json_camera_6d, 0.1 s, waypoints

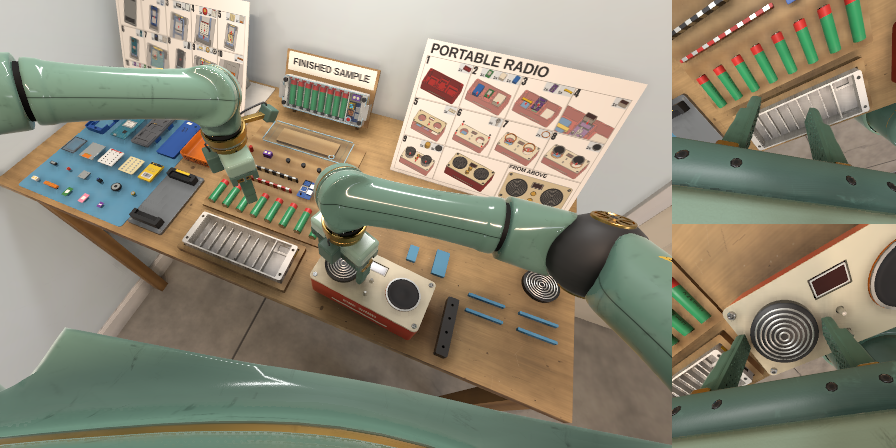R 14 72 609, 1 53 85, 72 59 -37, 81. L -178 -75 632, 0 52 86, 47 75 -45, 50. Base. Camera 639, 0 -53 -85
{"right": {"position": [0.014, 0.072, 0.609], "rotation": [0.694, -0.615, 0.374, 0.720, 0.587, -0.369], "gripper": 0.081}, "left": {"position": [-0.178, -0.075, 0.632], "rotation": [0.880, -0.405, 0.247, 0.474, 0.755, -0.454], "gripper": 0.050}, "base": [0.000, 0.000, 0.000]}

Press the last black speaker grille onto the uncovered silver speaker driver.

{"right": {"position": [0.014, 0.072, 0.607], "rotation": [0.695, -0.615, 0.374, 0.719, 0.586, -0.372], "gripper": 0.081}, "left": {"position": [-0.178, -0.075, 0.632], "rotation": [0.880, -0.405, 0.247, 0.474, 0.755, -0.454], "gripper": 0.051}, "base": [0.000, 0.000, 0.000]}
